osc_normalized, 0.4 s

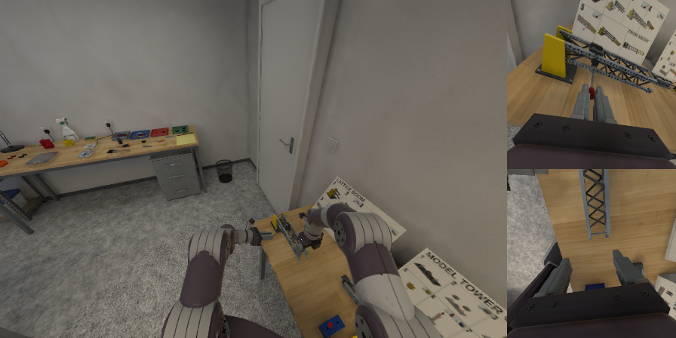R 507 -4 177, 1 1 -100, 75 -67 0, 76. L 583 189 58, 61 -72 -34, -69 -69 21, 13. Base. Camera 24 38 914, 75 34 -57, 41 -91 0

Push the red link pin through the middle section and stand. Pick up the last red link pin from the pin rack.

[0.000, 0.000, 0.000, 0.000, 0.000, 0.000, -0.63, 0.046, -0.043, 0.000, 0.005, -0.010, -0.001, 1.00, 0.000, 0.000, 0.000]
